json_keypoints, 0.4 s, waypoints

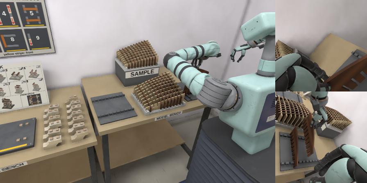R 393 -291 269, -1 0 -100, 77 64 0, 13, tips 13 26 105, 18 52 106, 3 52 106. L 508 -72 195, 5 0 -100, -100 2 -5, 2, tips 13 -32 104, 18 -46 105, 3 -47 105. Base. Camera -328 748 658, 77 -36 -52, -40 -92 4
{"right": {"points": [394.1, -290.6, 388.7, 380.8, -301.1, 268.8, 406.1, -279.9, 268.7], "thumb": [12.8, 26.5, 104.7], "index": [17.7, 52.2, 105.9], "middle": [3.1, 52.0, 105.5]}, "left": {"points": [502.2, -71.1, 314.9, 496.8, -71.4, 194.5, 518.5, -71.8, 195.5], "thumb": [12.6, -32.0, 104.5], "index": [18.4, -45.7, 105.2], "middle": [3.2, -46.9, 105.1]}, "base": [0.0, 0.0, 0.000]}

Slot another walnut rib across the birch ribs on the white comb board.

{"right": {"points": [394.1, -290.3, 388.8, 380.7, -301.2, 268.9, 406.3, -279.8, 268.7], "thumb": [12.8, 26.6, 104.7], "middle": [3.1, 52.1, 105.5]}, "left": {"points": [502.2, -22.4, 368.1, 497.8, -21.6, 247.8, 517.2, -26.2, 248.7], "thumb": [13.6, -41.6, 101.2], "index": [17.6, -38.9, 102.5], "middle": [3.4, -43.1, 103.4]}}
